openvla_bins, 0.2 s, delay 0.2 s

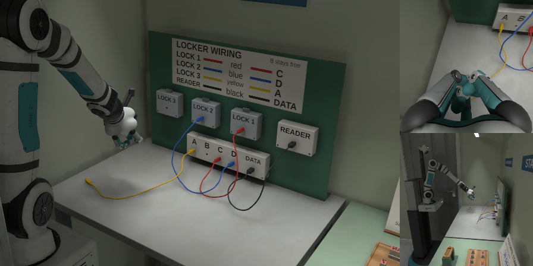R -223 4 1447, 16 37 91, 25 88 -40, 33, tips 0 20 121, -21 6 83, 16 21 147, -16 22 147, 11 14 100. Base. Camera 788, 1 -91 -41

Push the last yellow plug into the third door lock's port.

106 145 126 122 97 130 61 128 128 128 128 128 128 128 128 128 128 128 128 128 128 128 128 128 128
